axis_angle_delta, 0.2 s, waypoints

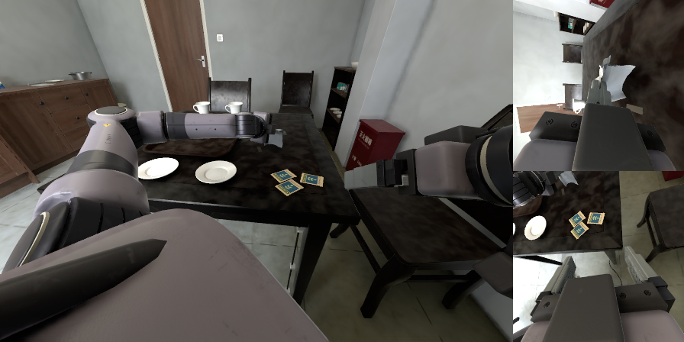R 408 121 913, 37 65 -67, 80 -59 -12, 94. L 557 544 847, 85 39 -34, -31 -16 -94, 2. Camera 113 70 1080, 52 66 -55, 79 -62 0

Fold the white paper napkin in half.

left position: -1.9 -0.9 -1.6; rotation: -0.28 0.96 0.04 1.3; gripper: 0.3
